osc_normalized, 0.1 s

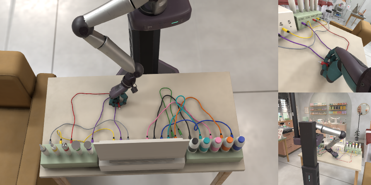R 338 -239 798, 38 -1 -93, -4 -100 0, 0, tips 17 36 106, 19 56 108, 6 44 64, -10 41 57, -21 41 52. Base. Camera 1149 -285 2581, -44 8 -90, 22 98 -1

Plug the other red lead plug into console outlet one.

[0.024, 0.005, 0.086, 0.000, 0.000, 0.000, 1.00, 0.000, 0.000, 0.000, 0.000, 0.000, 0.000, 0.000, 0.000, 0.000, 0.000, 0.000, 0.000, 0.000, 0.000, 0.000, 0.000, 0.000, 0.000]
